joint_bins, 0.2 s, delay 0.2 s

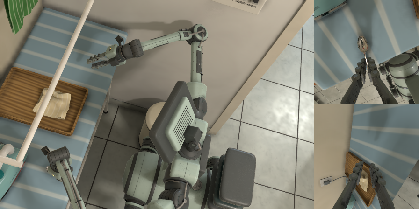R joints -39 104 62 124 -99 67 -41, 563 -296 981, 72 9 -69, -70 0 -72, 22. L joints 123 47 -111 101 112 -90 34, 525 211 895, 0 0 -100, -28 -96 0, 5. Torso joints 242. Camera 305 618 2393, -4 -49 -87, -96 -23 18

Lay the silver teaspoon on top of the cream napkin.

128 128 128 128 128 128 128 48 130 107 128 110 137 129 141 0 128
